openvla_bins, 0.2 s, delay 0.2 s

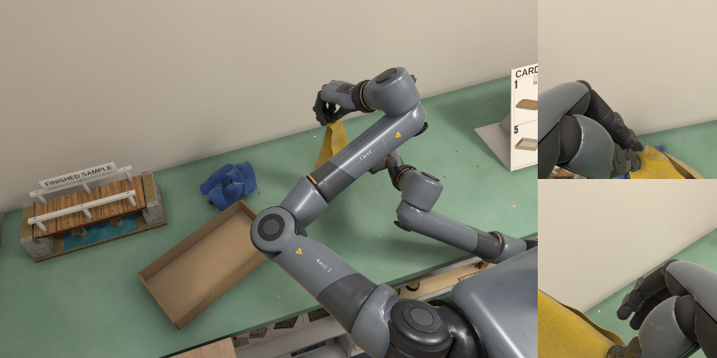R 249 -50 1147, -71 6 70, 47 -70 53, 28, tips 17 25 123, 26 69 124, 6 69 125, -15 70 121. L 149 -150 1012, -12 49 86, 73 64 -26, 0, tips 16 -40 124, 24 -52 125, 6 -48 125, -13 -47 121. Camera 1027, -7 -63 -77

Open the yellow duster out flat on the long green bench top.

124 127 132 128 128 128 74 128 128 128 128 128 128 128 128 128 128 128 128 128 128 128 128 128 128 0 128 128 128 128 128 128 128 128 128 128 128 128
